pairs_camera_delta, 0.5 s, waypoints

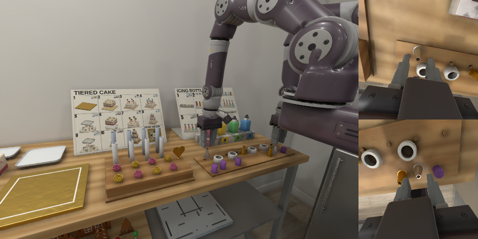R 454 97 771, -4 96 29, 91 -9 40, 34. L 122 103 719, -3 96 29, 91 -9 41, 34. Base. Camera 376, 3 -96 -29

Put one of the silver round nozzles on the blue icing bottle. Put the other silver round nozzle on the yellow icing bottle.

R: position x=-1 y=+38 z=+15 rotation rx=+0.1 ry=-0.5 rz=-0.2 | L: position x=+2 y=+36 z=+10 rotation rx=+0.1 ry=-0.1 rz=+0.3 | base forward=+0 left=+0 turn_left=+0.0
